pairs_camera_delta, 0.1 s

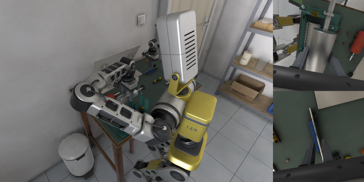R 130 -225 1395, -2 76 65, -66 -49 57, 17. L -51 29 884, -2 75 66, -67 -50 55, 49. Base. Camera 805, 2 -76 -65

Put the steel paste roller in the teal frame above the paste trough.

R: position x=+0 y=+0 z=+0 rotation rx=+0.1 ry=+0.0 rz=+0.0 | L: position x=+22 y=+26 z=-1 rotation rx=-0.3 ry=+0.1 rz=-0.5 grip=-10 | base forward=+0 left=+0 turn_left=+0.0
